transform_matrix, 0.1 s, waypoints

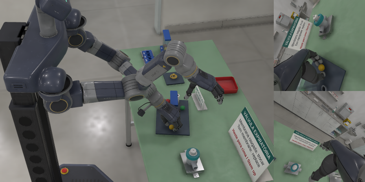R 621 -204 1226, 0 0 -100, 100 0 0, 96, tips 15 -12 123, 21 106 124, 4 106 125, -13 107 122, -28 104 102. L 533 6 849, 14 21 -97, -83 55 0, 29, tips 15 -25 124, 24 -69 125, 6 -69 125, -10 -40 66, -21 -39 60. Base. Camera 409 -1283 2204, -2 75 -66, 100 2 0
right matrix: 0.000 1.000 0.002 0.621 1.000 0.000 0.003 -0.204 0.003 0.002 -1.000 1.226; gripper: 0.096; thumb: 0.015 -0.012 0.123; index: 0.021 0.106 0.124; middle: 0.004 0.106 0.125; ring: -0.013 0.107 0.122; little: -0.028 0.104 0.102
left matrix: -0.534 -0.833 0.143 0.533 -0.805 0.553 0.215 0.006 -0.258 -0.001 -0.966 0.849; gripper: 0.029; thumb: 0.015 -0.025 0.124; index: 0.024 -0.069 0.125; middle: 0.006 -0.069 0.125; ring: -0.010 -0.040 0.066; little: -0.021 -0.039 0.060
base: 0.000 0.000 0.000

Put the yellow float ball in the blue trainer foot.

right matrix: 0.000 1.000 -0.001 0.621 1.000 0.000 -0.001 -0.204 -0.001 -0.001 -1.000 1.226
left matrix: -0.541 -0.829 0.144 0.532 -0.802 0.560 0.210 0.006 -0.255 -0.002 -0.967 0.847; gripper: 0.018; thumb: 0.015 -0.030 0.124; index: 0.024 -0.062 0.125; middle: 0.006 -0.062 0.125; ring: -0.010 -0.040 0.065
